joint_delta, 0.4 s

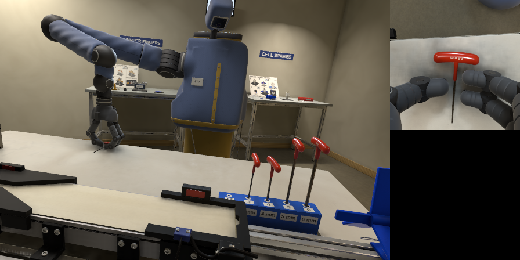R joints 117 60 -124 132 -74 3 72, 547 -347 744, -1 0 -100, 5 100 0, 15, tips 0 -20 158, 15 18 160, -15 18 160. Torso joints 498. Base. Camera 1396 182 1087, -95 -17 -25, -20 98 8

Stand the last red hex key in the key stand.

R497500500500502496500492t500506500i500495500m500496500 B500500500
